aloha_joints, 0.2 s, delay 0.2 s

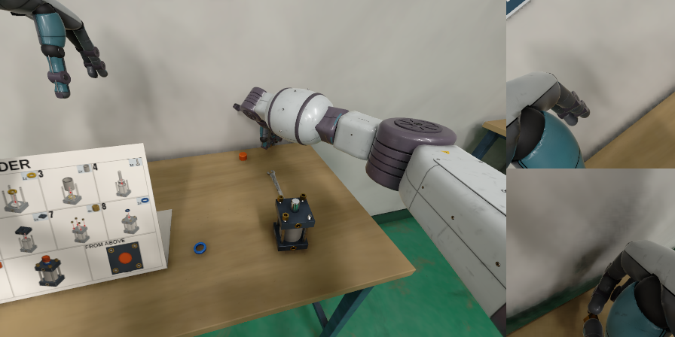R joints 112 18 -88 55 47 -85 91, 1002 -156 873, 0 1 -100, 64 -77 0, 0, tips 25 44 132, 28 72 135, 9 55 79. L joints 99 41 -24 106 53 -116 31, 742 306 1233, 0 0 -100, -100 0 0, 119, tips 21 14 152, 30 -130 154, 6 -130 154. Torso joints 399. Base. Camera 234 -8 1363, 79 -7 -61, -9 -100 0
[1.735, 0.715, -0.412, 1.843, 0.928, -2.016, 0.546, 1.00, 0.021, 0.014, 0.152, 0.030, -0.130, 0.154, 0.006, -0.130, 0.154, 1.957, 0.308, -1.541, 0.964, 0.825, -1.475, 1.592, 0.00, 0.025, 0.044, 0.132, 0.028, 0.072, 0.135, 0.009, 0.055, 0.079, 0.399, 0.000, 0.000, 0.000]

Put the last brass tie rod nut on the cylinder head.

[1.735, 0.715, -0.412, 1.842, 0.928, -2.016, 0.545, 1.00, 0.021, 0.013, 0.152, 0.030, -0.130, 0.154, 0.006, -0.130, 0.154, 1.973, 0.313, -1.527, 0.975, 0.829, -1.498, 1.579, 0.00, 0.025, 0.051, 0.129, 0.029, 0.064, 0.131, 0.009, 0.056, 0.078, 0.399, 0.000, 0.000, 0.000]
